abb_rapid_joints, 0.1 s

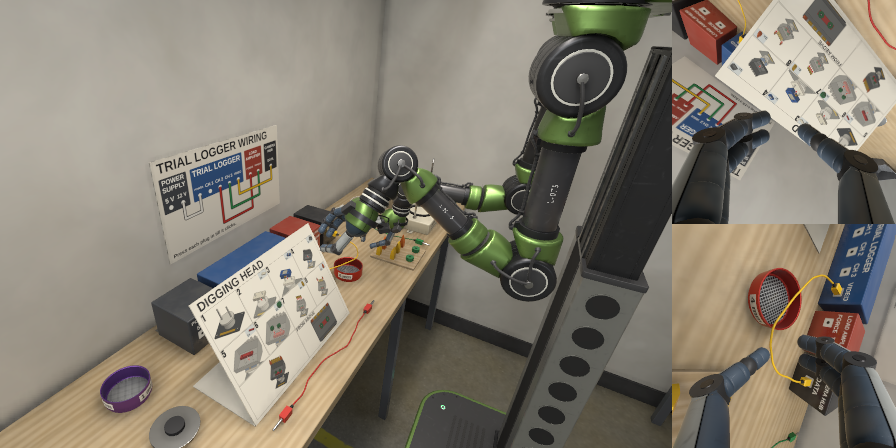R joints -13 -4 98 1 -90 -18, 519 -89 107, 60 36 -72, 61 38 70, 31, tips 0 -25 145, 12 23 146, -12 23 146. L joints 9 -9 138 -28 -102 -67, 474 314 330, 70 -3 -71, -37 84 -40, 30, tips 0 24 145, 12 -23 147, -12 -23 147. Torso joints 816. Base. Camera 128 976 766, 39 -79 -47, -89 -46 4
T_ROB_R: MoveAbsJ [-12.9,-4.0,97.9,0.7,-89.6,-18.4], vmax, fine, tool0;
T_ROB_R: g_MoveTo 30.7;
T_ROB_R: Set_thumb [0.0,-24.6,145.3];
T_ROB_R: Set_index [11.5,23.1,146.5];
T_ROB_R: Set_middle [-11.5,23.2,146.4];
T_ROB_L: MoveAbsJ [8.8,-9.4,138.5,-28.3,-102.3,-66.8], vmax, fine, tool0;
T_ROB_L: g_MoveTo 29.7;
T_ROB_L: Set_thumb [0.0,23.8,145.2];
T_ROB_L: Set_index [11.5,-23.0,146.9];
T_ROB_L: Set_middle [-11.5,-23.0,146.7];
Set_torso [816.1];
Set_base [0.0,0.0,0.0];

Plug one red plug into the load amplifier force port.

T_ROB_R: MoveAbsJ [-18.8,-2.3,96.3,0.8,-94.1,-7.9], vmax, fine, tool0;
T_ROB_R: g_MoveTo 30.8;
T_ROB_R: Set_thumb [0.0,-24.9,145.7];
T_ROB_R: Set_index [11.5,24.0,146.6];
T_ROB_R: Set_middle [-11.5,24.0,146.5];
T_ROB_L: MoveAbsJ [13.6,-7.7,132.5,-27.4,-104.1,-66.1], vmax, fine, tool0;
T_ROB_L: g_MoveTo 29.9;
T_ROB_L: Set_thumb [0.0,24.0,145.2];
T_ROB_L: Set_index [11.5,-23.1,146.8];
T_ROB_L: Set_middle [-11.5,-23.6,146.8];
Set_base [-0.2,-0.2,0.0];
